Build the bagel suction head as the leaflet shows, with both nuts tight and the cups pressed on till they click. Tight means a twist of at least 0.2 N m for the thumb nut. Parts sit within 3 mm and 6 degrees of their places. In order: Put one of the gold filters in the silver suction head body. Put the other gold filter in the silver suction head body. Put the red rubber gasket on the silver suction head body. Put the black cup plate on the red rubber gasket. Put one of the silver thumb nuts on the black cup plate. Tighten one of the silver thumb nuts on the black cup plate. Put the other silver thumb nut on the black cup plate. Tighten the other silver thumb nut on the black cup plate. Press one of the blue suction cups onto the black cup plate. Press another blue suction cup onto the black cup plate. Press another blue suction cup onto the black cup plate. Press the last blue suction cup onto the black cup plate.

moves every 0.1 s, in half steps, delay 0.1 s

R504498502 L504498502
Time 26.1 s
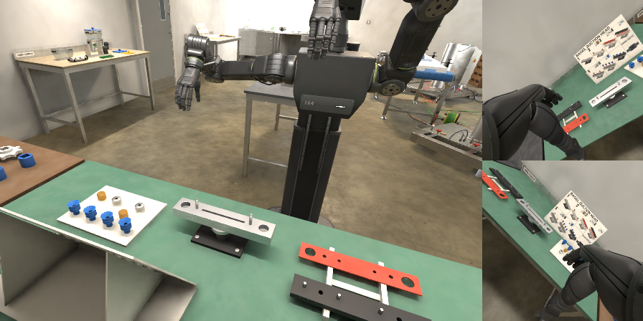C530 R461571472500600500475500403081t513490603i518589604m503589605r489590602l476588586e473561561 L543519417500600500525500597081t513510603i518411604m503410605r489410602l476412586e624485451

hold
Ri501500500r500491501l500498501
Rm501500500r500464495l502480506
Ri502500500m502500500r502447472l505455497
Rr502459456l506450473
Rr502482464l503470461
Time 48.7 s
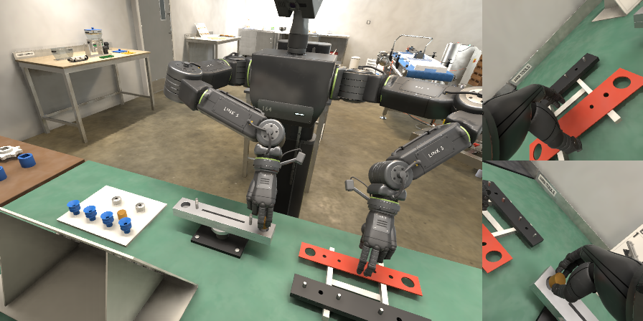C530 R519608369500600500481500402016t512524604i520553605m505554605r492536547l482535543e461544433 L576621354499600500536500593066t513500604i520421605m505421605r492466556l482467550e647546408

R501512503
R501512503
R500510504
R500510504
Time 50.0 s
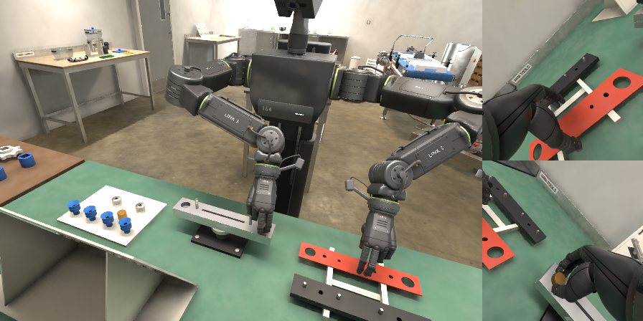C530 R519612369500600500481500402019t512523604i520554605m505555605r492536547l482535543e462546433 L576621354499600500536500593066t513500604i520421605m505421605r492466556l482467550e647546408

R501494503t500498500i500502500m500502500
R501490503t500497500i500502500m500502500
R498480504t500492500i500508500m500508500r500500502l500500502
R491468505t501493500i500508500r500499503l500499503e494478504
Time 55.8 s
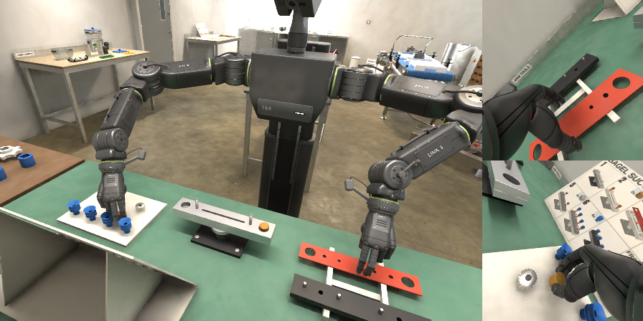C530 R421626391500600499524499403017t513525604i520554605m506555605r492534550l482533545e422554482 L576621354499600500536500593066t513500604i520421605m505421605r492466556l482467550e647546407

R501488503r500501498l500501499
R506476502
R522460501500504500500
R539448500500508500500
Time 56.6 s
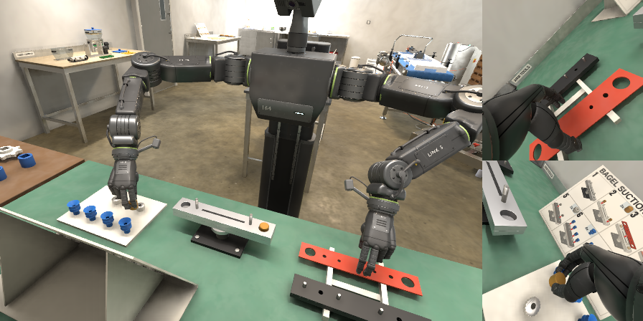C530 R433614391500600501511501401017t513525604i520554605m505555605r491536547l482535543e421547484 L576621354499600500536500593066t513500604i520421605m505421605r492466556l482467550e647546407

R593464496500542500500e509476469
R596466494500544500500t501517494m500491496e514478456
R599470492498542499500
R600476495498538499500
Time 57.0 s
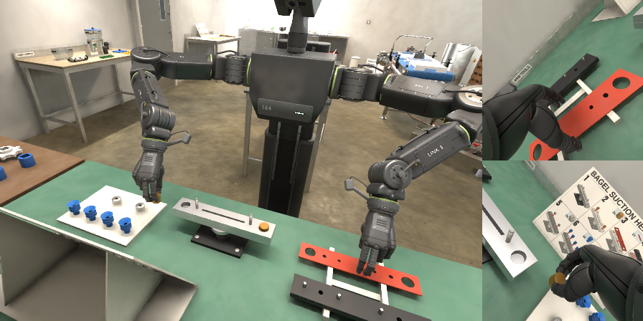C530 R450608390500600501485501401017t513525604i519554605m505555605r491536547l482535543e423542480 L576621354499600500536500593066t513500604i520421605m505421605r492466556l482467550e647546407

R591484496500528500500
R575494497500516500500
R551508498
R529512499
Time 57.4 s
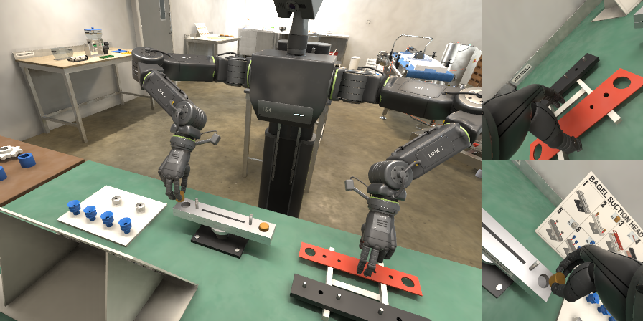C530 R465605389499600500469500405017t513525604i519554605m505555605r491536547l482535543e426541470 L576621354499600500536500593066t513500604i520421605m505421605r492466556l482467550e647547408

R513510501
R504504502
hold
R499500502
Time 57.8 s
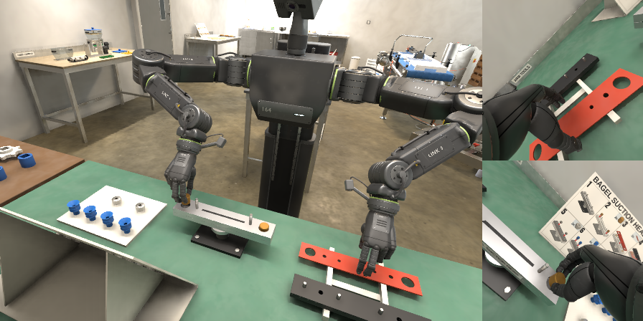C530 R468607388500600500469500405017t513525604i519554605m505555605r491536547l482535543e428542467 L576621354499600500536500593066t513500604i520421605m505421605r492466556l482467550e647547408

hold
Rt500517495i500492498
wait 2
R498500504
hold
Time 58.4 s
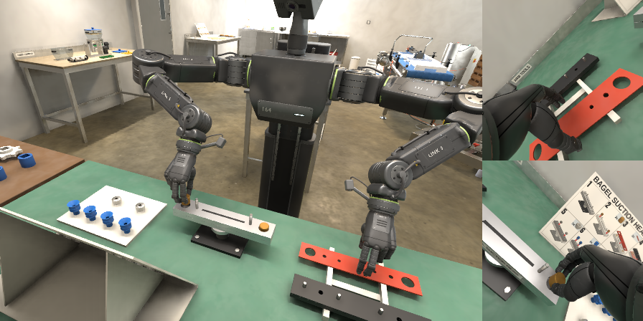C530 R468607388500600500469500405017t513525604i520554605m505555605r491536547l482535543e428542467 L576621354499600500536500593066t513500604i520421605m505421605r492466556l482467550e647547408

Rt500511497i499496499m500494498r500501499
R499498502
hold
Rt500512496
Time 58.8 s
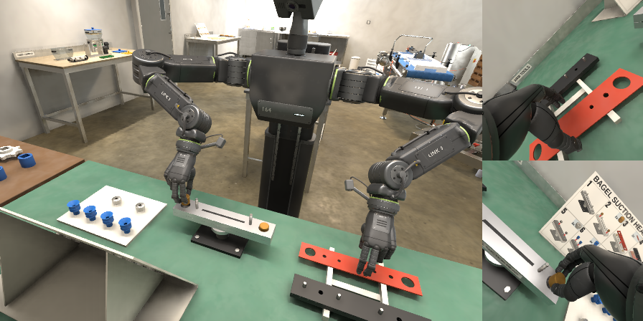C530 R467607388500600500469500405017t513525604i520554605m506555605r491536547l482535543e428542467 L576621354499600500536500593066t513500604i520421605m505421605r492466556l482467550e647547408

hold
R499500502
R499504502
R499508502
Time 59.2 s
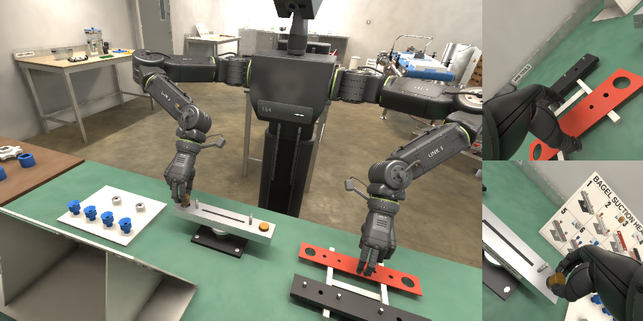C530 R467607388500600500469500405017t512525604i520554605m506555605r491537547l482535543e428542467 L576621354499600500536500593066t513500604i520421605m505421605r492466556l482467550e647547408

R499508502
R501510503
R502510501
R502510501
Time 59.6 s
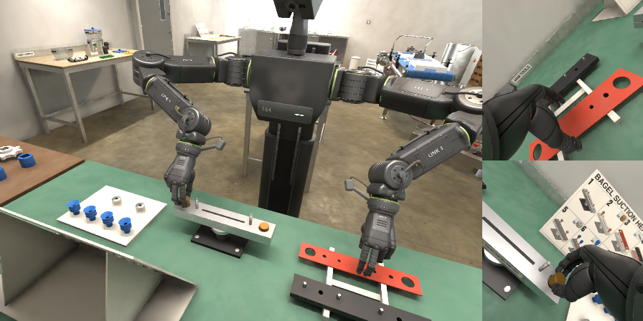C530 R467609388500600500469500405017t512525604i520554605m506555605r491537547l482535543e428543467 L576621354499600500536500593066t513500604i520421605m505421605r492466556l482467550e647547408

R500508500
R499508502
R499506502
R499504502
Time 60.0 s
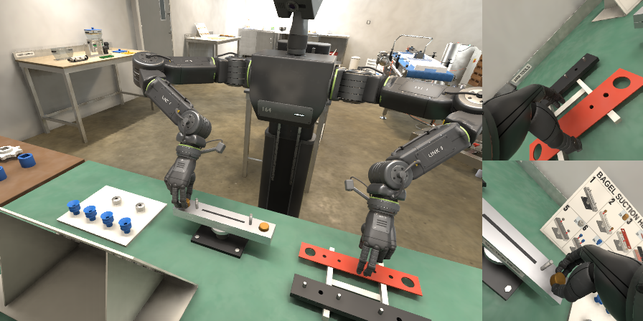C530 R467611388500600500469500405017t512525604i520554605m506555605r491537547l482535543e428544466 L576621354499600500536500593066t513500604i520421605m505421605r492466556l482467550e647547408

hold
hold
hold
Rt501506499i499498500m500497499 L495506502
R500496500t500499500i500499500m500499500 L490514502
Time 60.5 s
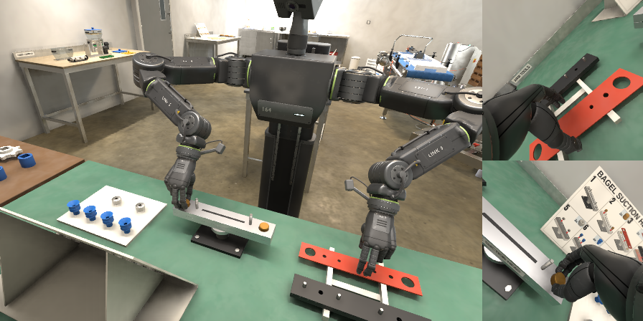C530 R467612388500600500469500405017t512524604i520554605m506555605r491537547l482535543e428544466 L576621354499600500536500593066t513500604i520421605m505421605r492466556l482467550e647547408

Ri500501500m500501500 L490522502
R499496502t500499500i500502500m500502500 L495526502
R500494504t500499500i500503500m500503500 L499526502
R498492504t500498500i500503500m500503500 L499524502
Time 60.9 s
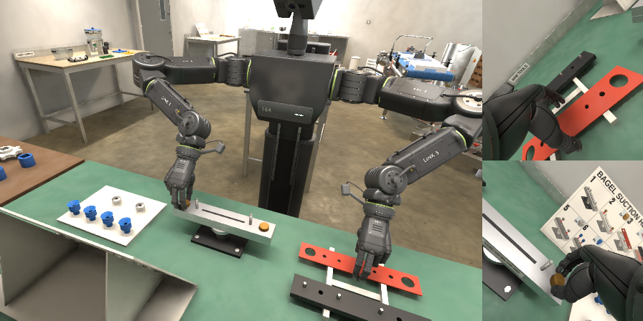C530 R467611388500600500469500405022t512522604i520556605m506557605r491537547l482535543e428544466 L575625354499600500536500593066t513500604i520421605m505421605r492466556l482467550e645548406

R493486506t500492500i500508500m500508500r500499503l500499502
R483482508t500491500i500509500m500508500l501498503 L499506502
R457484519500504500500r500498505l501498504
R432490527500506500500r500500503
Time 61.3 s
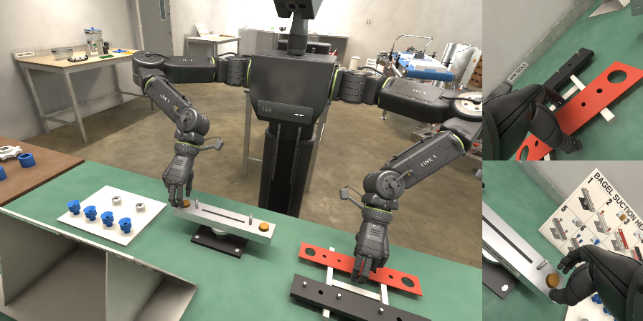C530 R465609389500600500469500405038t512515604i520564605m506565605r491535550l482533545e427543468 L574628354499600500536500593066t513500604i520421605m505421605r492466556l482467550e644550405

R405500538500510500500r500501503e472500571
R390508542500512500500r500500502l500500501e473504578
R386520542500516500500r500500502l500500501e478508576
R393528541500516500500l500500501e484514563 Le498502499
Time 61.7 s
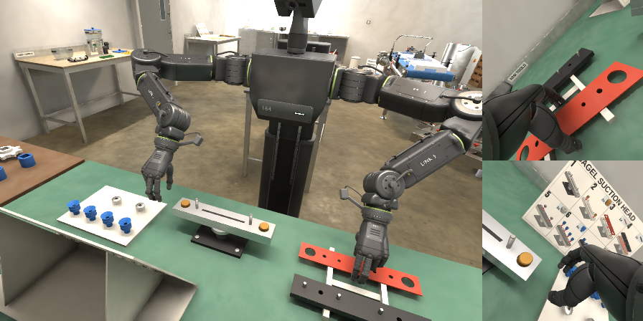C530 R449609395500600500463500407041t512513604i520566605m506566605r491535553l482533548e423543479 L574628354499600500536500593066t513500604i520421605m505421605r492466556l482467550e644549405

R409532535500514500500r500499501l500500501
R427532527l500500502
R452536521499504502500r500499501
R475528513
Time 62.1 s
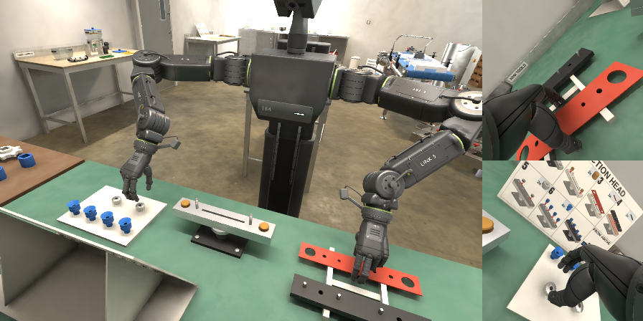C530 R433615400501600500457500410041t512512604i520566605m506566605r491534555l482533549e420546489 L574628354499600500536500593066t513500604i520421605m505421605r492466556l482467550e644549405

R490516509
hold
hold
hold
